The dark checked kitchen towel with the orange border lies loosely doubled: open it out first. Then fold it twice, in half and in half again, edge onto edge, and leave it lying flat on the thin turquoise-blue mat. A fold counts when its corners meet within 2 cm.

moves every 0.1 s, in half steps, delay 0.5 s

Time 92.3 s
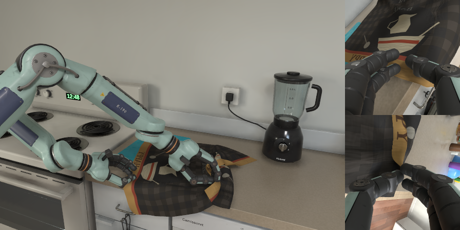C519 R537629452574566508566425507000t500492677i515505679m485508678e422531414 L463640475573549548531539413009t500516677i515485678m485485679e336565464

R536518490t500514493i500488494m500491495 L478510521t500503501
R538516491 L477510522t500502501e480500519
R538514491i500489495 L477510522e477498520
R536514490 L480512522t500501500
R536514490 L478510521
R538510491 L478510521t500501500
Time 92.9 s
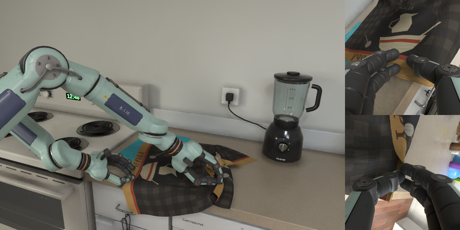C519 R541631450574566508566425507000t500494677i515505679m485505678e426534413 L460639476573549548531538413011t500518677i515485678m485485679e334564466

R536510490 L479510524t500501501
R536510490 L478510521
R536510490 L478510521t500500501
R536512490 L477510522t500501501
R538510491 L477508522
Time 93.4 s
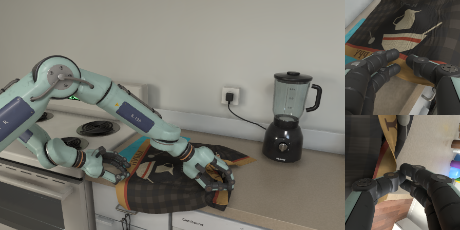C519 R550634447574566508566425507000t500495677i515504678m485505677e434538410 L455640481573549547531538413010t500517677i515485678m485485679e328564470

R536510493 L478508521
R536510490 L478508521
R529510491 L480510519
R518508498
Rt500497500i500502500m500502501 Lt500502500
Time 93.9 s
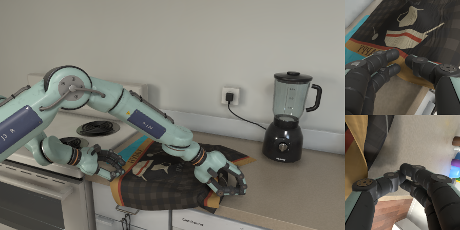C519 R558636444574566508566425507000t500495677i515504678m485505677e440542407 L450640485573549548531538413008t500516677i515485678m485485679e324563473

Ri500503500
R501502501t500497500
Rt500499500m500501500 L499508504
Rt500501500i500499500m500500499
Rt500502499i500499499m500499499
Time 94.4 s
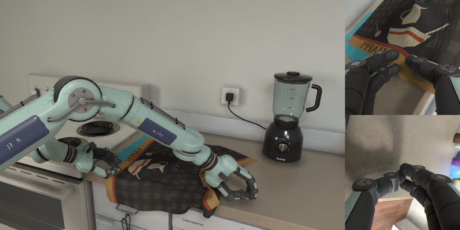C519 R566637441574566508566425507000t500495677i515504678m485505678e446547403 L445640489573549547531538413008t500516677i515485678m485485679e320562475

R502500504t500504498i500497498m500497499 L499504504
R502484504 L499488504
R500466503t500501500i500499500m500499500 L497468503t500503500i500498500m500498499e487472496
R496450504503500503500t500501500i500499500 L486448504499502499500t500503500i500497500m500497500
R489444509509502505500 L468440506495504493500t500501500i500498500m500498500
